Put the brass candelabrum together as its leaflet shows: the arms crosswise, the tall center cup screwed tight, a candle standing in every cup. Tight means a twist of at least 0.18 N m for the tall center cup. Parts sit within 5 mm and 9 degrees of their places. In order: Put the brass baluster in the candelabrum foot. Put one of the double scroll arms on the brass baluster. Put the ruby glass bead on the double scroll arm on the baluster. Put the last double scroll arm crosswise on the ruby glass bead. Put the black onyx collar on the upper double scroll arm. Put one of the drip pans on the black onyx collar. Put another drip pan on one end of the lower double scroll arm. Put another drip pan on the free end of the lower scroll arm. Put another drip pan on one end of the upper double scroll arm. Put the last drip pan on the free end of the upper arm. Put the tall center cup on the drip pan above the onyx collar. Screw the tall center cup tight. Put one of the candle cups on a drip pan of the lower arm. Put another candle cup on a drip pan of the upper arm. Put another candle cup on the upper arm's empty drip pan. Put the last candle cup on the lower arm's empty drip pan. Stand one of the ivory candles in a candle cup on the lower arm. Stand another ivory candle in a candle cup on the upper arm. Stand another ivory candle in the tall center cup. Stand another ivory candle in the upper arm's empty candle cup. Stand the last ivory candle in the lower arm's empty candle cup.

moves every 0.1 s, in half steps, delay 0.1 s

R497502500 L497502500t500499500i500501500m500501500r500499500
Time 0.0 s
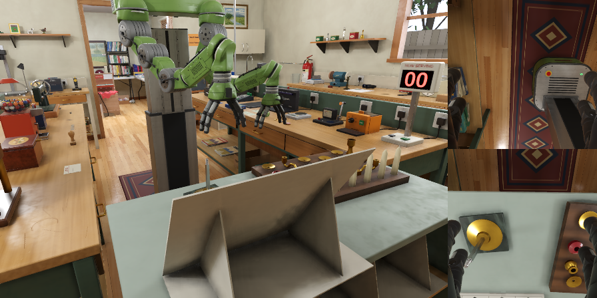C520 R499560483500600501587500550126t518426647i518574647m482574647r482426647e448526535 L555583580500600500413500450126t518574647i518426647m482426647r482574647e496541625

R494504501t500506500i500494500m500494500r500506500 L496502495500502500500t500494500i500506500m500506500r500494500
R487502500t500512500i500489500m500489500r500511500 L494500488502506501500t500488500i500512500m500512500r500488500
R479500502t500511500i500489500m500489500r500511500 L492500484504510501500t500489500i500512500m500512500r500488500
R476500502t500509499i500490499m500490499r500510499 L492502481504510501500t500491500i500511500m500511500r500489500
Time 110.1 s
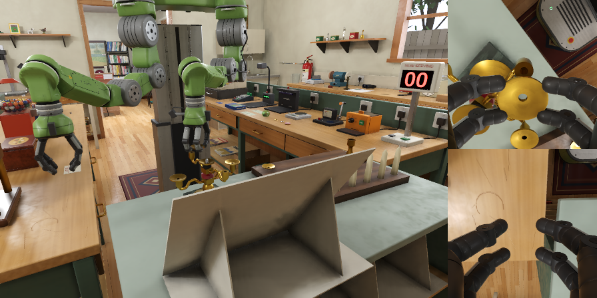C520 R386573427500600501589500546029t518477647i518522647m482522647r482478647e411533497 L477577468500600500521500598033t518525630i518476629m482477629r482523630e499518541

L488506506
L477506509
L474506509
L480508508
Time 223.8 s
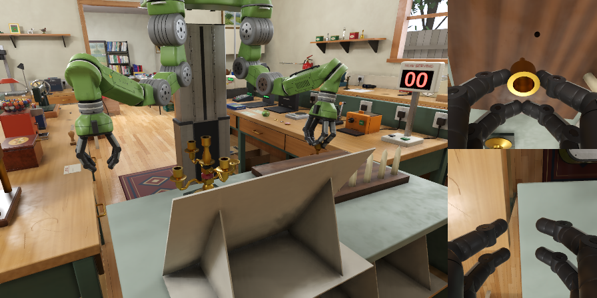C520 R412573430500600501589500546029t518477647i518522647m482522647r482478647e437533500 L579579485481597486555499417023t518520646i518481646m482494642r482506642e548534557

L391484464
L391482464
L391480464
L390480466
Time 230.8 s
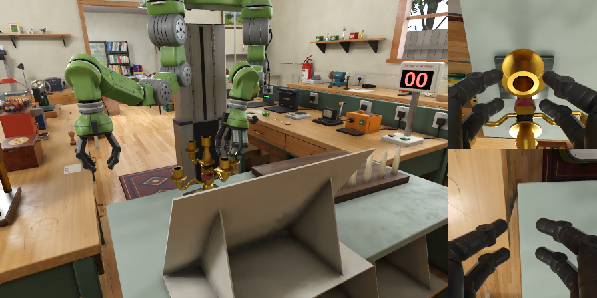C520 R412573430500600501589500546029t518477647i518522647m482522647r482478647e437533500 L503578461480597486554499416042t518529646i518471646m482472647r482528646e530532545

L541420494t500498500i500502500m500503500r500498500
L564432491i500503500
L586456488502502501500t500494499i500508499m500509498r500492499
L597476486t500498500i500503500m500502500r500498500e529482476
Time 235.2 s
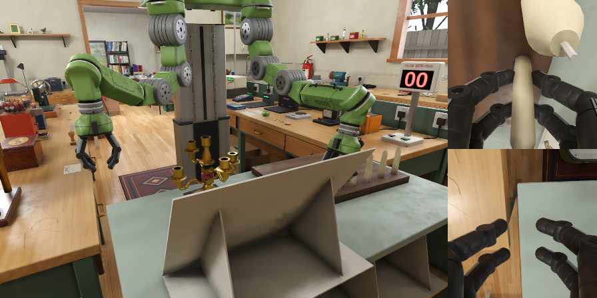C520 R412573430500600501589500546029t518477647i518522647m482522647r482478647e437533500 L586597447479597487551500414013t518515646i518485646m482493642r482506643e563529523

L499460502
L499454504
L499460504
L501476503
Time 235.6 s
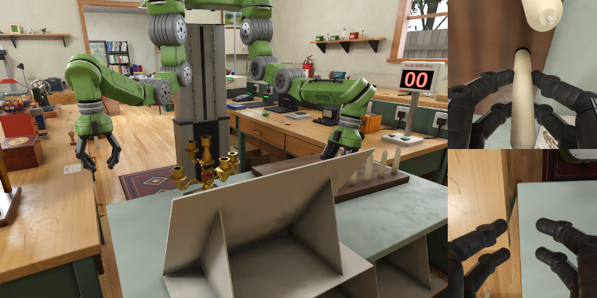C520 R412573430500600501589500546029t518477647i518522647m482522647r482478647e437533500 L586590447479597487551500414013t518514646i518485646m482494643r482506643e563527524

L501494503502502501500
hold
L502502501
hold
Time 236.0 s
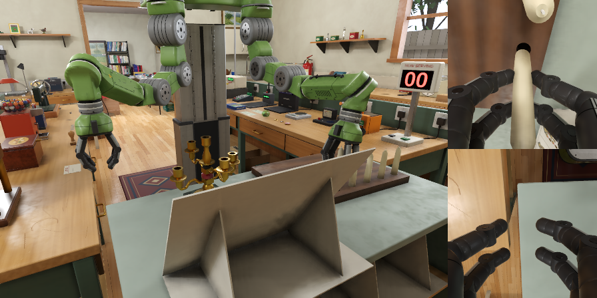C520 R412573430500600501589500546029t518477647i518522647m482522647r482478647e437533500 L586587447479597488550500414013t518514646i518485646m482494643r482506644e563526523

L499496502
L498476503
L492452502
L471430497
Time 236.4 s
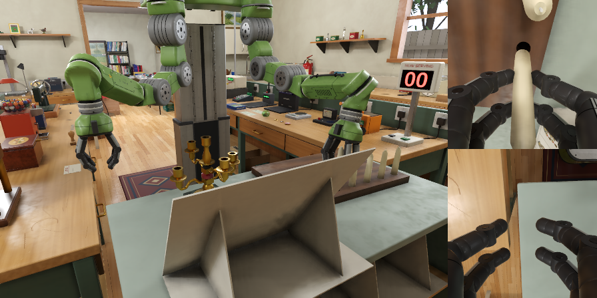C520 R412573430500600501589500546029t518477647i518522647m482522647r482478647e437533500 L586585447479597488550500414013t518514646i518485646m482494643r482506644e563525523

L444422493
L422428490
L406442489
L400450490
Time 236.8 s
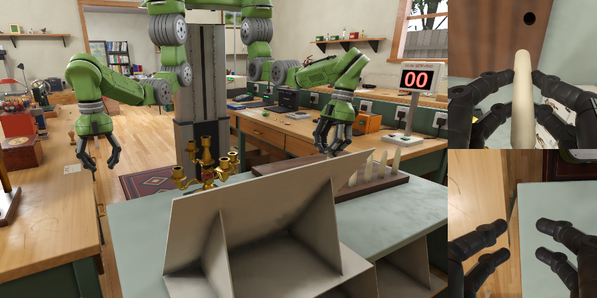C520 R412573430500600501589500546029t518477647i518522647m482522647r482478647e437533500 L576570445479597487551499414013t518514646i518485646m482494643r482506644e558520524

L400452490
L401454488
L401458488
L400460490
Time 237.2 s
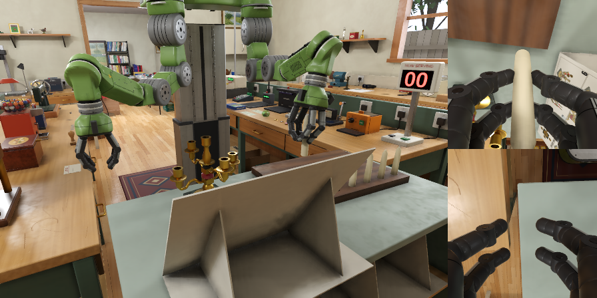C520 R412573430500600501589500546029t518477647i518522647m482522647r482478647e437533500 L554559442479597488550500414013t518514646i518485646m482494643r482506644e549515524

L397464491
L394472488499498502500
L391480486
L393488487
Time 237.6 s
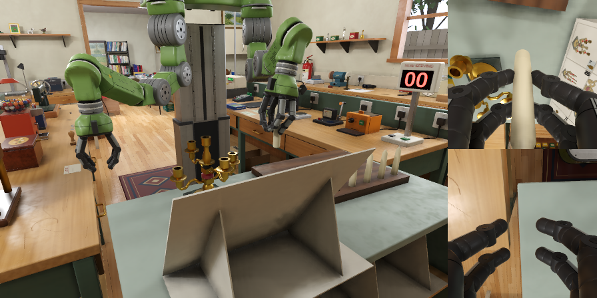C520 R412573430500600501589500546029t518477647i518522647m482522647r482478647e437533500 L532551439479597487551500414013t518514646i518485646m482494643r482506644e539511522

L395492487
L397500488
L394508488
L391518489
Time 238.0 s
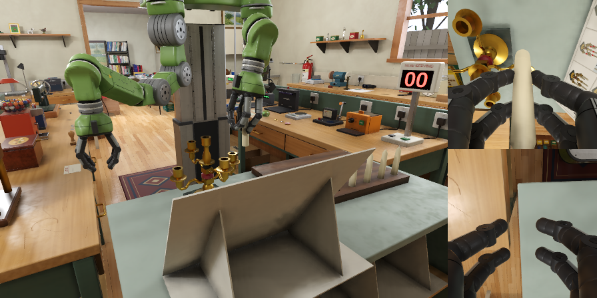C520 R412573430500600501589500546029t518477647i518522647m482522647r482478647e437533500 L509549436479597488551500414013t518514646i518485646m482494643r482506644e530509519

L391524489
L396528489
L399530489
L400530490
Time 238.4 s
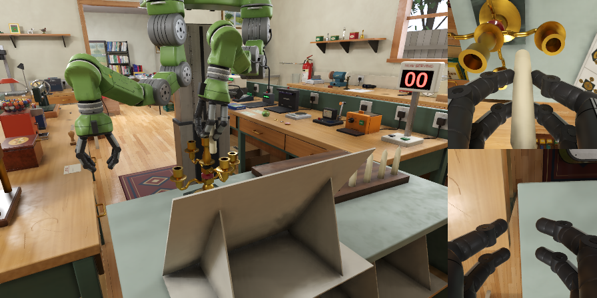C520 R412573430500600501589500546029t518477647i518522647m482522647r482478647e437533500 L486554433479597488551500414013t518514646i518485646m482494643r482506644e519508514

L405528491
L422522493
L445514496
L473506501
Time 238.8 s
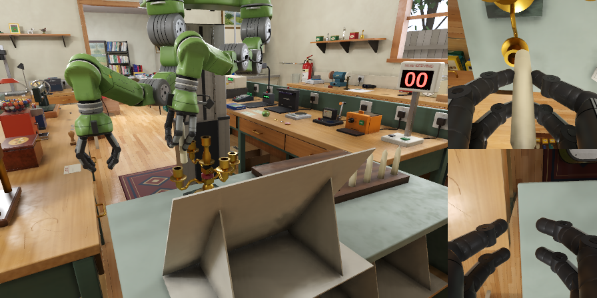C520 R412573430500600501589500546029t518477647i518522647m482522647r482478647e437533500 L466560430479597488551500414013t518514646i518485646m482494643r482506644e508505510

L493502503
hold
hold
hold
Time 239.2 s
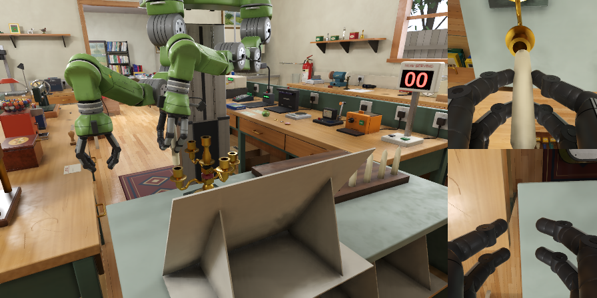C520 R412573430500600501589500546029t518477647i518522647m482522647r482478647e437533500 L462561430479597488551500414013t518514646i518485646m482494643r482506644e506504509

hold
L502506508
L503512514
L502516511
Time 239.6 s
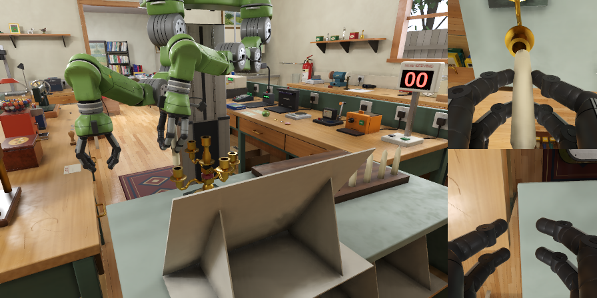C520 R412573430500600501589500546029t518477647i518522647m482522647r482478647e437533500 L462561430479597487551500414013t518514646i518485646m482494643r482506644e506505510

L501516506
L501516503
L499516504
hold
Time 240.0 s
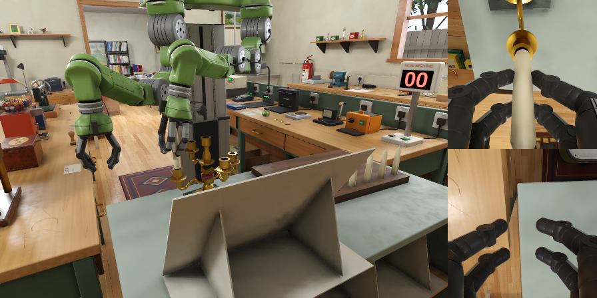C520 R412573430500600501589500546029t518477647i518522647m482522647r482478647e437533500 L463564431479597487551500414013t518514646i518485646m482494643r482506644e507507510

L501504503
hold
hold
L501510503
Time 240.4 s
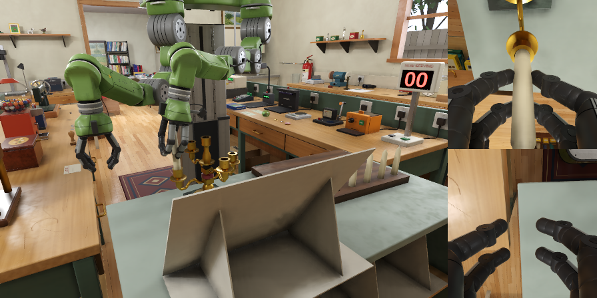C520 R412573430500600501589500546029t518477647i518522647m482522647r482478647e437533500 L462566431479597487551500414013t518514646i518485646m482494643r482506644e507508510

L501522503
L501524503
L501520503498500499500t500492497i500511496m500504498r500496498
L501510503t500497499i500504499m500501499r500499499
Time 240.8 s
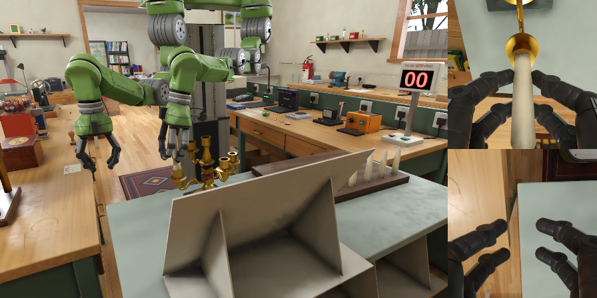C520 R412573430500600501589500546029t518477647i518522647m482522647r482478647e437533500 L462569431479597488551500414013t518514646i518485646m482494643r482506644e506509510

Lt500501500i500499500m500499500r500501500
Lt500501500i500499500m500499500r500501500
Lt500502500i500498500m500498500r500502500
Lt500502500i500498500m500497500r500503500
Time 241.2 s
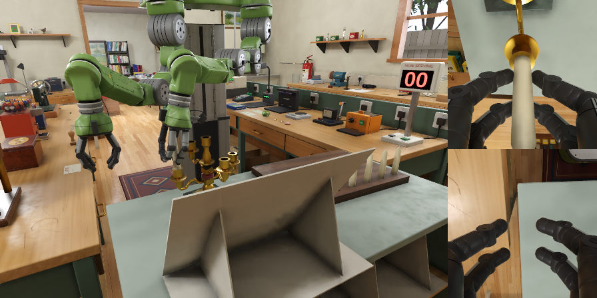C520 R412573430500600501589500546029t518477647i518522647m482522647r482478647e437533500 L462570431479597487551499414016t518516647i518484647m482492644r482507644e506509510

L501502503t500506500i500494500m500492501r500508501
Lt500508500i500492500m500487502r500514502
Li500494500m500487502r500513502
Lr500510502
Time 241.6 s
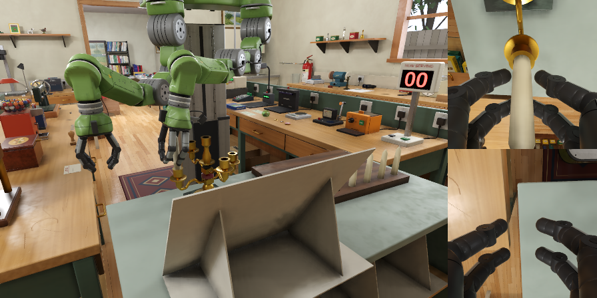C520 R412573430500600501589500546029t518477647i518522647m482522647r482478647e437533500 L462570431479597487551499414027t518522647i518479647m482485645r482514645e506510510

Lm500494501
Lm500497501
hold
Lr500501500
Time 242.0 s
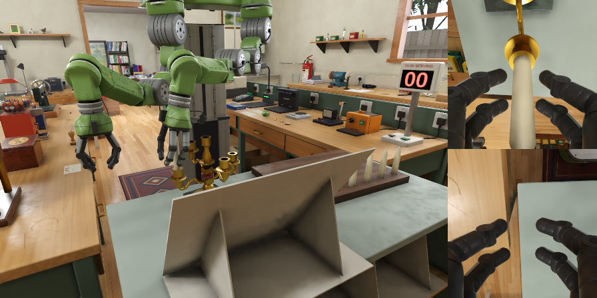C520 R412573430500600501589500546029t518477647i518522647m482522647r482478647e437533500 L462570431479597487551499414034t518525647i518475647m482475646r482524646e506510510

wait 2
L512496511
L526490518
L539484524
L547480530
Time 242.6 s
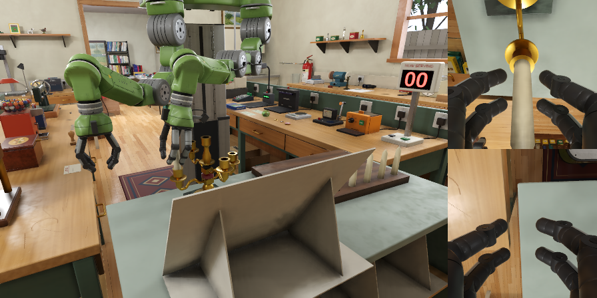C520 R412573430500600501589499546029t518477647i518522647m482522647r482478647e437533500 L465569432479597487551499414034t518525647i518475647m482475646r482525646e508511512

L553480536
L554476534
L536462522
L512442508
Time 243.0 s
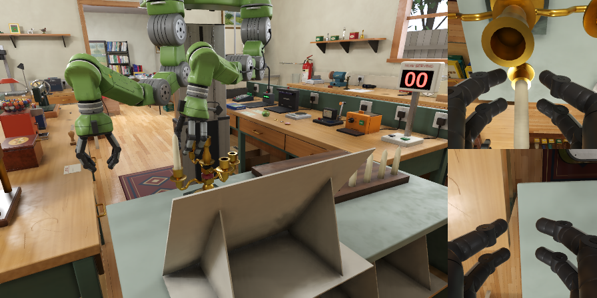C520 R412573430500600501589500546029t518477647i518522647m482522647r482478647e437533500 L475564439479597486551499414034t518525647i518475647m482475646r482525646e515515520

L502416501
L506402502
L519408504
L536428508
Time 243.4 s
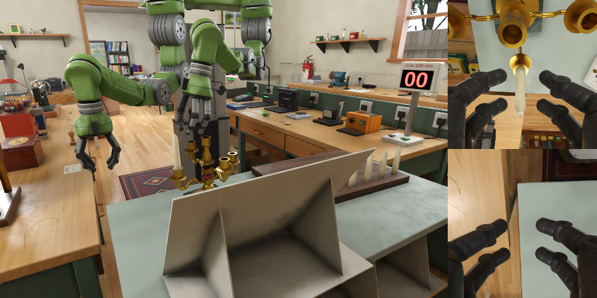C520 R412573430500600501589500546029t518477647i518522647m482522647r482478647e437533500 L477548439479597486551499414034t518525647i518475647m482475646r482525646e515507519

L564468512502504501500
L591506516502506501500
L605528516501506498500
L610534517501506498500
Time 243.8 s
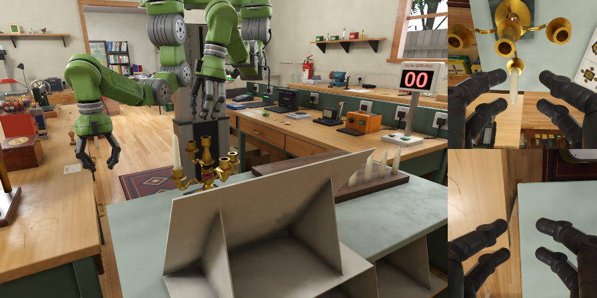C520 R412573430500600501589500546029t518477647i518522647m482522647r482478647e437533500 L490540441478597487549499413034t518525647i518475647m482475646r482525646e521504521

Re498494496 L610536517500506500500e549530514
L610536517500506500500
L608536516501506498500
L608536516501506498500
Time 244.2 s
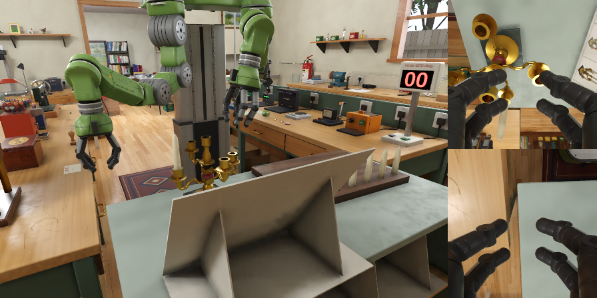C520 R412573430500600501589500546029t518477647i518522647m482522647r482478647e437533500 L513547444478597488546499411034t518525647i518475647m482475646r482525646e532511525

L608534516501506498500
L611532515500506500500
L611534518500506500500
L611536518501506498500
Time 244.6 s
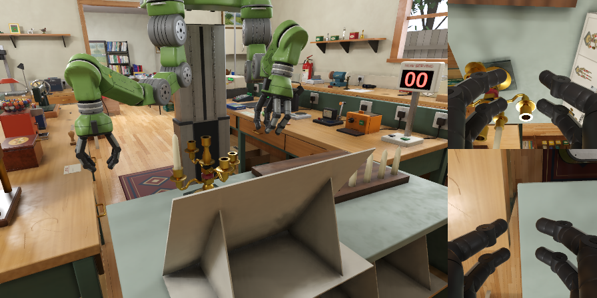C520 R412573430500600501589500546029t518477647i518522647m482522647r482478647e437533500 L536554446477597489541500409034t518525647i518475647m482475646r482525646e541515527

L610532517501506498500
L610530517
L610532517498504499500
L608536516498506499500
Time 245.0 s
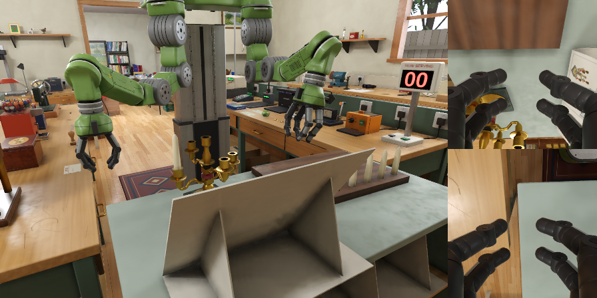C520 R412573430500600501589500546029t518477647i518522647m482522647r482478647e437533500 L560561449477597491538500407034t518525647i518475647m482475646r482525646e551517527

L609534514498506499500
L609534514499506497500
L609534514499506497500
L604532515499504497500
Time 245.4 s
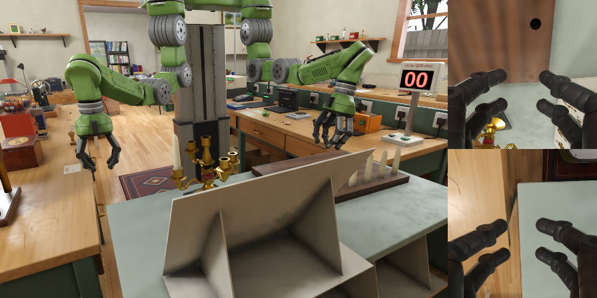C520 R412573430500600501589500546029t518477647i518522647m482522647r482478647e437533500 L583568452476597492533500406034t518525647i518475647m482475646r482525646e562519525

L581524512498504499500
L555518511
L527510506
hold
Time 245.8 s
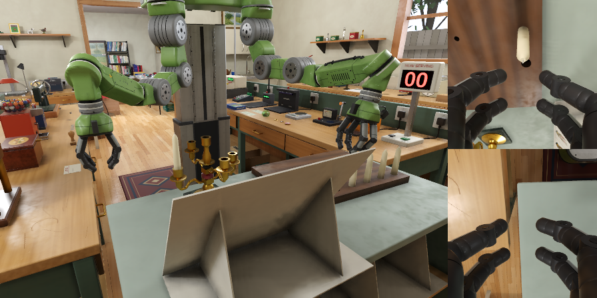C520 R412573430500600501589500546029t518477647i518522647m482522647r482478647e437533500 L601573454476597493530501405034t518525647i518475647m482475646r482525646e572518523

hold
hold
hold
L501502503
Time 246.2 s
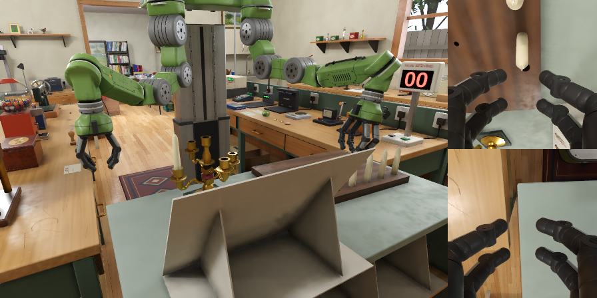C520 R412573430500600501589500546029t518477647i518522647m482522647r482478647e437533500 L602573454477597492530500405034t518525647i518475647m482475646r482525646e572518523

L501512503
L499532502
L496550502e499508497
L497560505
